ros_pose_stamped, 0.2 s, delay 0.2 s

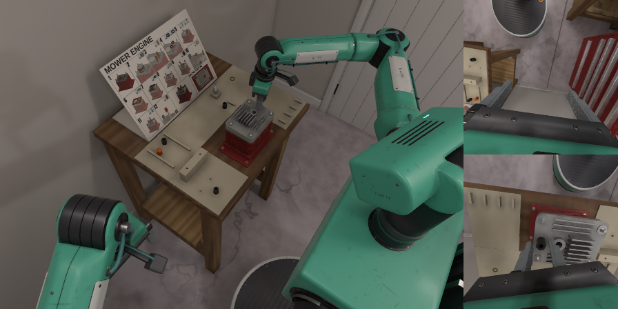R 509 -360 154, -1 1 -100, -30 95 1, 31. L 420 298 329, 0 0 -100, 0 100 0, 110. Base. Camera 181 337 971, 29 -47 -83, -82 -58 4
right_pose: {position: {x: 0.5086, y: -0.3595, z: 0.1544}, orientation: {x: 0.151, y: -0.989, z: -0.003, w: 0.002}}
right_gripper: {position: 0.0310}
left_pose: {position: {x: 0.4200, y: 0.2978, z: 0.3294}, orientation: {x: 0.000, y: -1.000, z: 0.000, w: 0.001}}
left_gripper: {position: 0.1100}
base: {forward: 0.0000, left: 0.0000, turn_left: 0.000}

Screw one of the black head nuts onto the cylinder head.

right_pose: {position: {x: 0.5083, y: -0.3595, z: 0.1528}, orientation: {x: 0.151, y: -0.988, z: -0.005, w: -0.002}}
right_gripper: {position: 0.0000}
left_pose: {position: {x: 0.4198, y: 0.2978, z: 0.3295}, orientation: {x: 0.000, y: -1.000, z: 0.000, w: 0.000}}
base: {forward: 0.0001, left: 0.0000, turn_left: 0.000}
